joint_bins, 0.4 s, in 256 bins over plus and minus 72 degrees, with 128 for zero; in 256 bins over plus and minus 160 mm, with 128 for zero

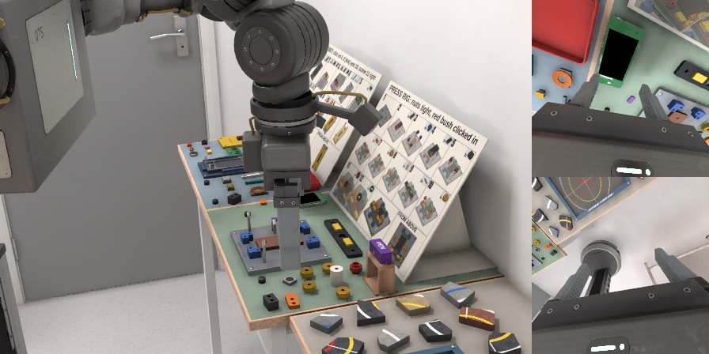R joints -38 141 31 110 -58 29 148, 488 -385 343, 0 0 -100, 0 -100 0, 110. L joints 90 48 -124 96 -56 -3 -18, 488 396 58, 0 0 -100, 42 -91 0, 68. Torso joints 824. Base. Camera 495 -1078 699, -4 92 -39, 100 2 -5

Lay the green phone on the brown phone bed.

128 128 128 128 128 128 128 255 120 129 133 119 130 128 111 158 129 128 128 128
